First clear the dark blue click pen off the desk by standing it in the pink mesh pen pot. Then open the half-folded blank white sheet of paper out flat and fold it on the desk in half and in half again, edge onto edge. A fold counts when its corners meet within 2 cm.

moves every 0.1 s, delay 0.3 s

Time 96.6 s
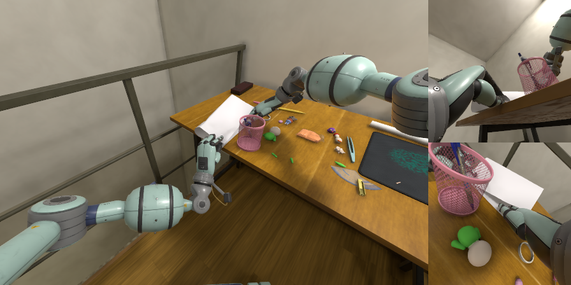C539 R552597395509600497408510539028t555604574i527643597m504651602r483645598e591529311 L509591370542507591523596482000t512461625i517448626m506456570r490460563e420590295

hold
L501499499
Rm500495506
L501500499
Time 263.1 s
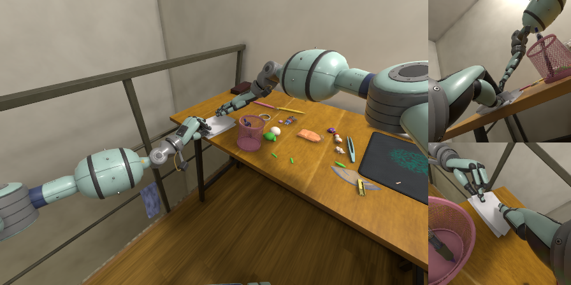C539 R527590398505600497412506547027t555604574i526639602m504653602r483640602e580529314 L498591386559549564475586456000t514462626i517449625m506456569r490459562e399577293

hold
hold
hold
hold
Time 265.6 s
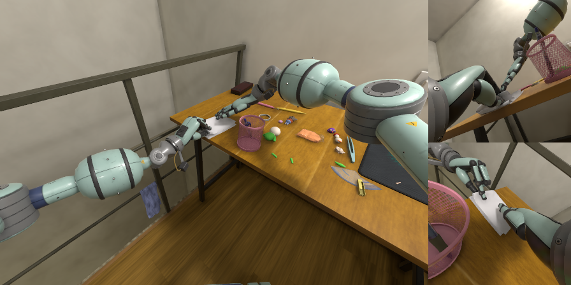C539 R528596398500600492409503542027t555604574i526639602m504653602r483640602e576537316 L498591386559549564476586456000t514462626i517449626m506456569r490459562e400577293

R502507495
R502508495
R502508495r499499501
R501508495r499499501
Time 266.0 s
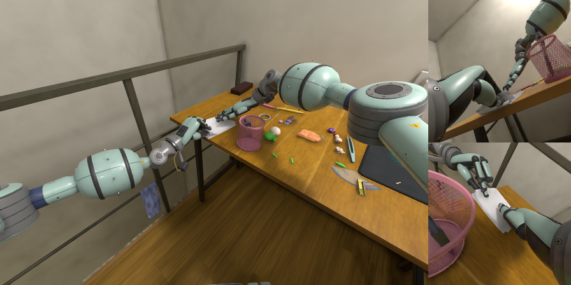C539 R529599398499600493409503542027t555604574i526639602m504654601r484641601e578538316 L498591386559549564476586456000t514462626i517449626m506456569r490459562e400577293

Rr499499501
Rr499499501
hold
Rr499499501
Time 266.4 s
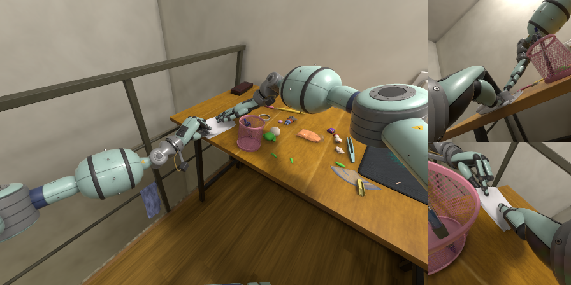C538 R529600398498600494409500542028t555604574i526640601m505655599r484643599e580538316 L498592386559549564476587456000t514462626i517449626m506456569r490459562e400577293

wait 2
R501503496
R501501496
R501497496
R500492495
R500488495
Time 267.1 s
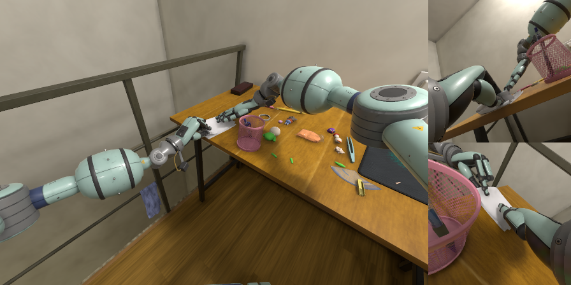C538 R529600398497600494409500542029t555604574i526640601m505656599r484643598e579538316 L498591386559549564476587456000t514462626i517449626m506456569r490459562e400577293

R498486495r500499501
R493487494499499499500
R488488493499498500500
R490493494r500499501
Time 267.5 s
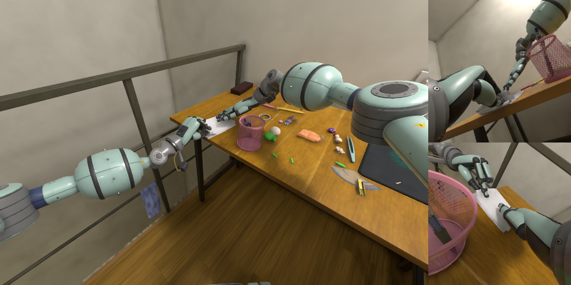C539 R529597397499600492409503542027t555604574i526639602m504654601r483642600e579536315 L498591386559549564476586456000t514462626i517449626m506456569r490459562e400577293

hold
hold
Rr500499501 L501499498
hold
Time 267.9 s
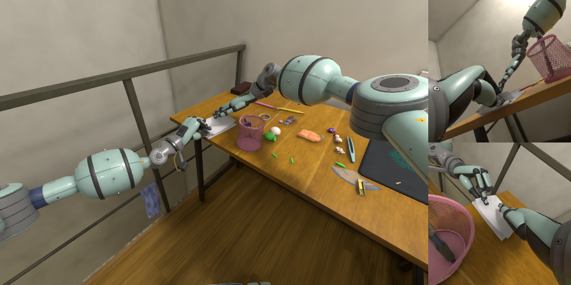C539 R525593396500600491408503540027t555604574i526639602m504653602r483641601e577534316 L498591386559549564476586456000t514462626i517449626m506456569r490459562e400577293

hold
Rr500499501
R500499496
hold
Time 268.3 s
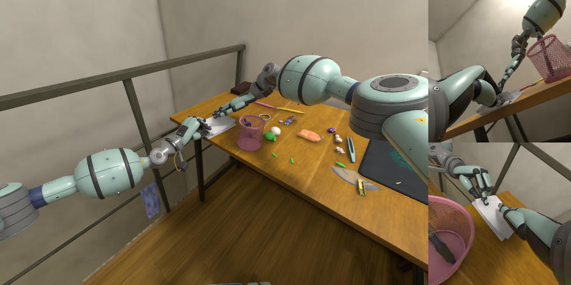C539 R525593396500600491408503540027t555604574i526639602m504653602r483640602e577534316 L498591385559549564475586456000t514462626i517449626m506456569r490459562e400577293

Rr500499501 L501500498
R500498495 L501502499
R495496493500499499500
R487495491500498500500
R484498491500498500500 L500502498
R489502493500498500500
R496506495
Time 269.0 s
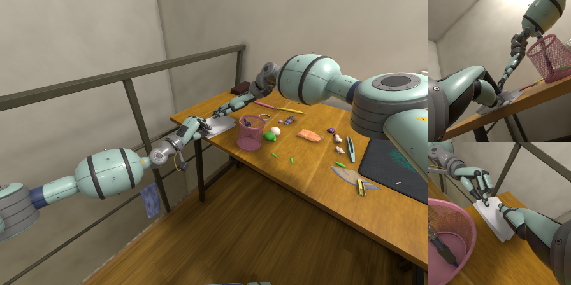C539 R523592395500600491408503539027t555604574i526639602m504653602r483639603e577533316 L498591386559549564476586456000t514462626i517449626m506456569r490459562e400577293

R499508495
R501509496
R502509496
R502509496
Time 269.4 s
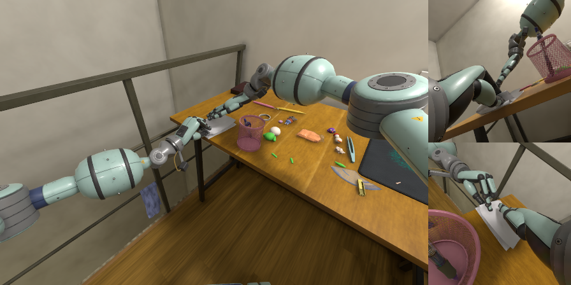C539 R520594394500600491407503537027t555604574i526639602m504653602r483639603e576534316 L498591386559549564476587456000t514461626i517449626m506456569r490459562e400577293

R501509496
R501508496
R502508496
R502509496
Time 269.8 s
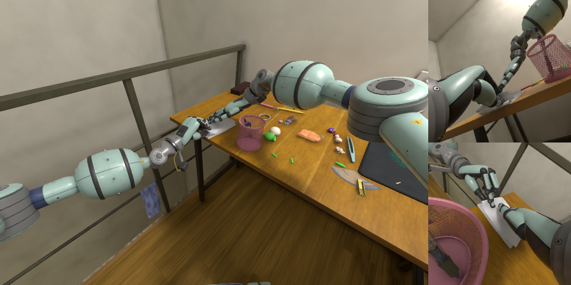C539 R520598393500600491407503537027t555604574i526639602m504654601r483639602e577536316 L498592386559549564476586456000t514461626i517449626m506456569r490459562e400577293

R502509496r500499501
Rr499499501
Rr499499501
Rr499499501
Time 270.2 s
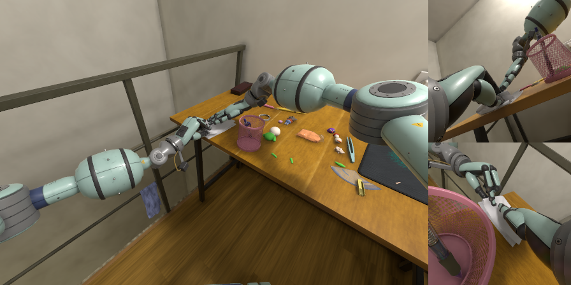C538 R521599393498600493407501537028t555604574i526639602m505655600r484642600e579537316 L498592386559549564476587456000t514461626i517449626m506456569r490459562e400577293

hold
Rr499499501
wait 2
R500504496
R500501496
R500497497
R500493497
R501490497
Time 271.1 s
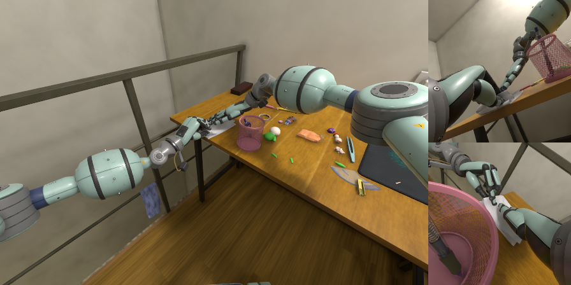C538 R521600393498600493407500537028t555604574i526640601m505655599r484642599e579537316 L498592386559549564476587456000t514461626i517449626m506456569r490459562e400577293

R502487498
R506488500500502499500r500499501
R509490502500503499500
R508495502
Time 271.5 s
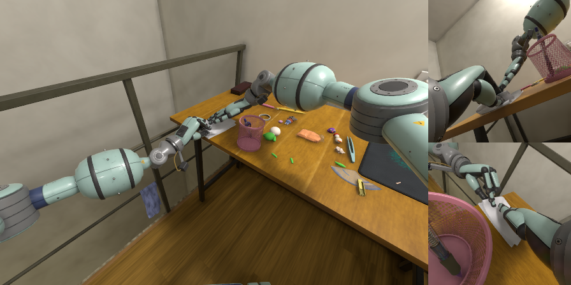C539 R521597393500600491407503537027t555604574i526639602m504654601r483641600e578535316 L498592386559549564476586456000t514461626i517449626m506456569r490459562e400577293

R503497499r500499501
hold
hold
Rr500499501 L501498498
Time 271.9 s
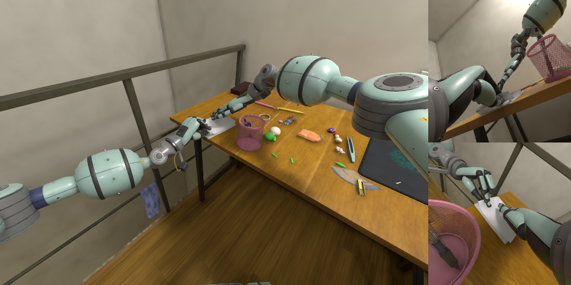C539 R524594395500600491408504539027t555604574i526639602m504653602r483641601e578534315 L498592386559549564476586456000t514461626i517449626m506456569r490459562e400577293

hold
hold
Rr500499501 L500499498
hold
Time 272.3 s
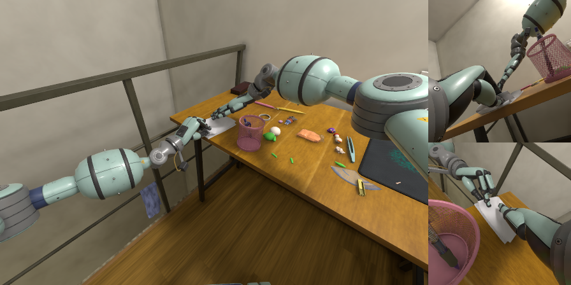C539 R524594395500600491408504539027t555604574i526639602m504653602r483640602e578534315 L498591386559549564475586456000t514462626i517449626m506456569r490459562e400577293

hold
Rr500499501 L501500498
R500499496 L501501498
R504499499501502500500 L501502498
R511498504501503500500
R514501505501503500500
R510505502501503500500
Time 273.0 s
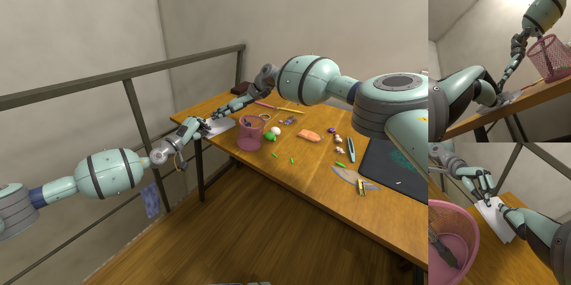C539 R524594394500600491408504539027t555604574i526639602m504653602r484638604e578533315 L498591386559549564476586456000t514461626i517449626m506456569r490459562e400577293

R505509499
R502510498
R501510497
R500508496
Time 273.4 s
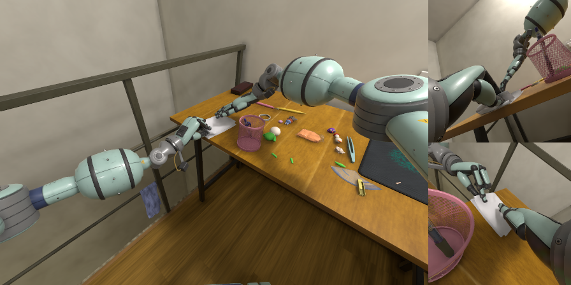C539 R528595397500600493410503544027t555604574i526639602m504653602r484638604e579535315 L498592386559549564476586456000t514461626i517449626m506456569r490459562e400577293

R501507496
R501508496
R501509496
R500508496r499499501
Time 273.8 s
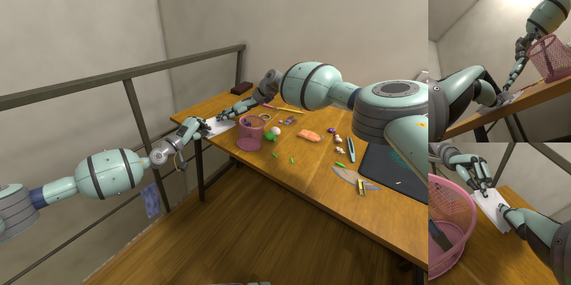C539 R528598397499600493410503544027t555604574i526639602m504653602r484639603e580537315 L498592386559549564476586456000t514461626i517449626m506456569r490459562e400577293

Rr499499501
Rr499499501
R501506495r499499501
Rr499499501
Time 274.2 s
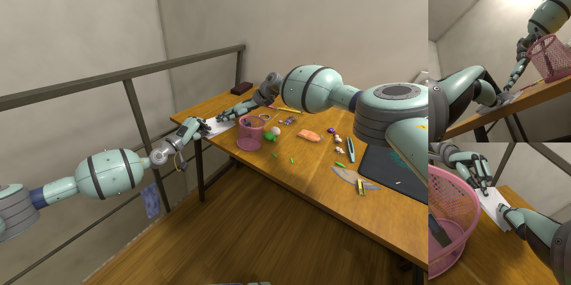C538 R528600398498600495410500544027t555604574i526639602m505654600r484641601e580538315 L498592386559549564476587456000t514461626i517449626m506456569r490459562e400578293

Rr499499501
Rr499499501
R500505496
hold
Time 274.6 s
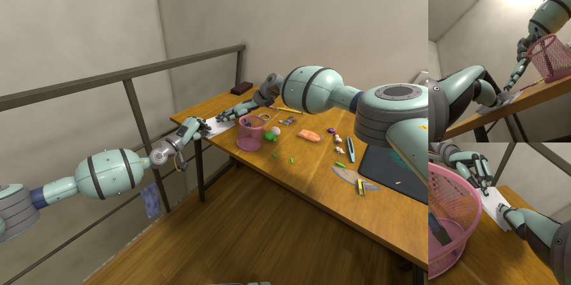C538 R528600398497600495410500544028t555604574i526640601m505655600r484642599e581538315 L498592386559549564476587456000t514461626i517449626m506456569r490459562e400577293

hold
Rr499499503 L501501498
L501499498t501494498i500503499m500500501
L501497499t501502499i499495500m500500503r500500502
Rr499498501 L501495499t501509499i498488500m500500504r500500504
Rr498500500 L500493498t501510499i498484501m500500504
Rr499498501 L499492497t501512499i498485500
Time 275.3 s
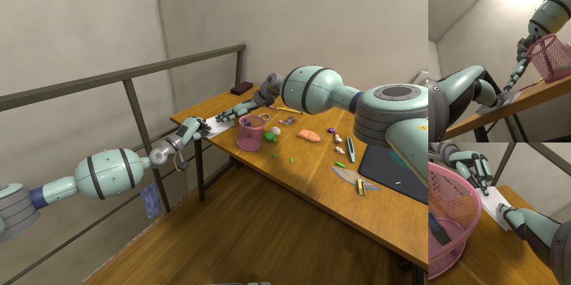C538 R528600398497600495410500544028t555604574i526640601m504655600r484644599e581538315 L498591386559549564475586456000t514462625i517448626m506456570r490459562e400577293

Rr499497503 L497493496t501510499i500494499
L495495494
L492496492t500506500
L491496490
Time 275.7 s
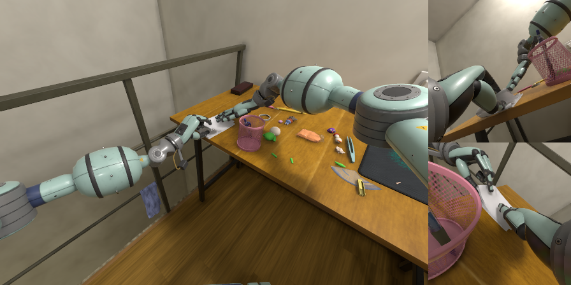C539 R528600398497600494410500544029t555604574i526640601m505655599r484644599e581538315 L497589385559550564475586456012t515471624i515433626m506456574r490459566e398575293

R501504495498500497500 L489495489t499505501
L489492488t499503501
L489489489499499500500t499499501
L490487489498498501500t500496501e491484500
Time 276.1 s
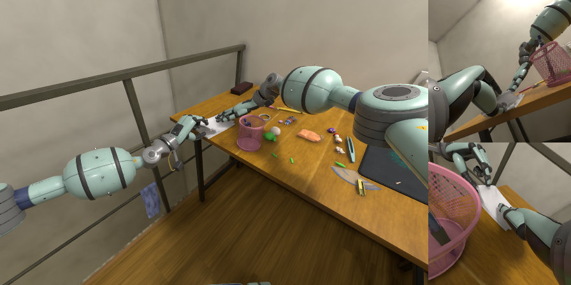C539 R528600398497600494410500544029t555604574i526640601m504655599r484644599e581538315 L493588382559550564475586456016t515476623i516434625m506456574r490459566e394574290

L492488491495497503500e493474505
L495490493491495504500t500497500e496467509
L499493495488493505500e501461513
L500495495486492506500
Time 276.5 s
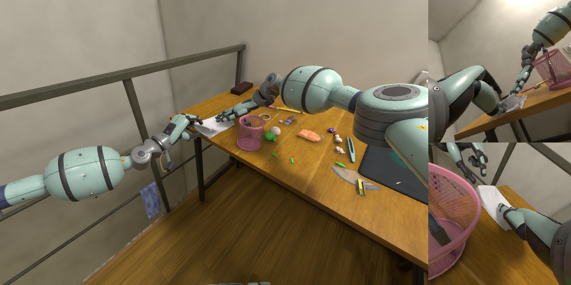C539 R528600398498600494410500544029t555604574i526640601m504655600r484644599e581538315 L489584378556553564475584452014t515474625i516434625m506456574r490459566e388567289

L500495496485492507500
L499496496485491507500
L500496496485491507500
L501497496485491507500
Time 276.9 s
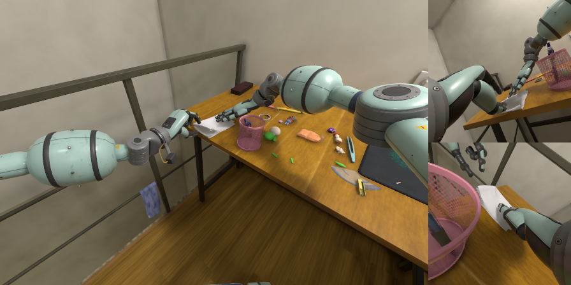C539 R528600398498600494410500544029t555604574i526640601m504655599r484644599e580538315 L488582376545568558475572435012t515472624i516434625m506456574r490459566e388550293

L500496497485491507500e522460513
L500496496484492507500e523460511
L500496496484492507500
L500497497485491507500
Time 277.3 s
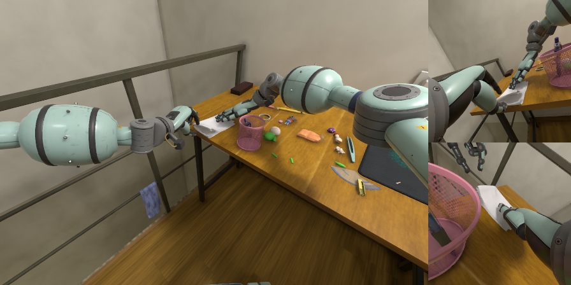C539 R528600398498600494410500544029t555604574i526640601m504655599r484644599e580538315 L487582374531583547478554419012t515472624i516434625m506456574r490459566e394534297

L500497497485491507500
L500497497485491507500
L500497497485491507500
L500498497485492507500
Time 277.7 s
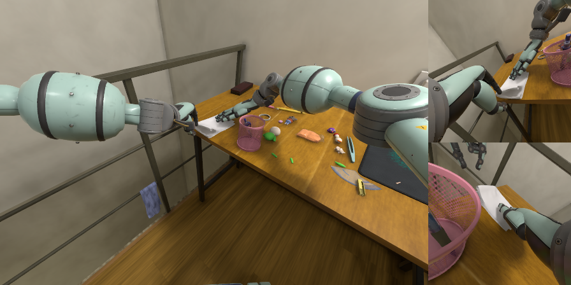C539 R528600398498600494410500544029t555604574i526640601m504655600r484644599e580538315 L487581372518594530485533407012t515472624i516434625m506456574r490459566e402520299

L500498496485492507500e527487508
L500498496486492506500e526491508
L500497497490494505500
L500499498493496503500
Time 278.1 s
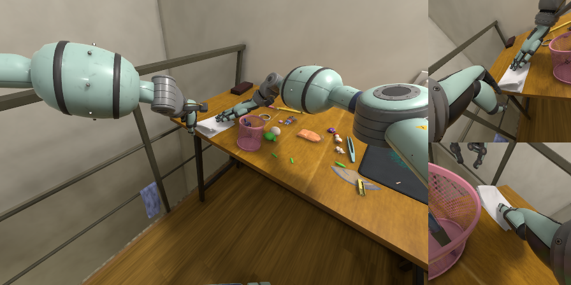C539 R528600398498600494410500544029t555604574i526640601m504655600r484644599e580538315 L486581370505599511494511401012t515472624i516434625m506456574r490459566e411511301

hold
hold
hold
Lt504498500i499496501m500500501
